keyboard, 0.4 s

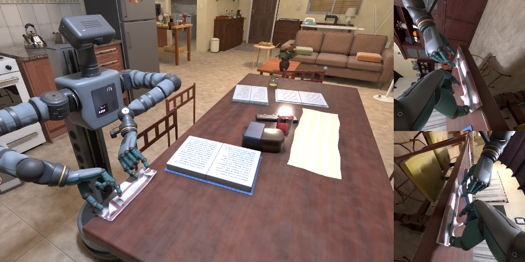R -264 534 498, 60 74 -29, 56 -14 82, 36, tips 15 12 124, 15 82 125, 6 43 74, -10 40 66, -21 39 59. L -196 534 634, 61 74 -29, 34 9 94, 36, tips 15 -12 125, 15 -82 125, 6 -44 73, -10 -41 64, -22 -39 59. Camera 568, 1 50 86, 100 -1 0

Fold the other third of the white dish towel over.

R> a6 r23 w2 L> a7 r22 w4 x1 ring 0 1 2
